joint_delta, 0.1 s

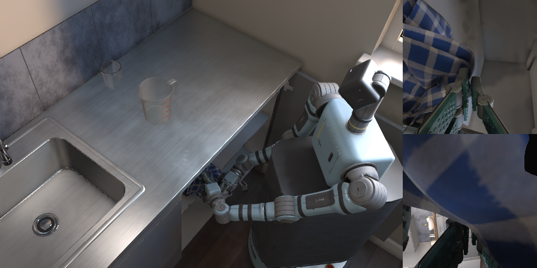R joints 6 1 55 105 -48 -30, 450 -59 539, 68 71 -17, -12 -12 -99, 1. L joints 38 -15 35 65 -64 -9, 492 -133 636, 17 -94 -31, 6 -30 95, 2. Torso joints 138. Camera 675 782 2090, -11 -61 -78, -99 13 4

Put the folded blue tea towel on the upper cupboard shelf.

R523504452475524503513 L500500499501500499498
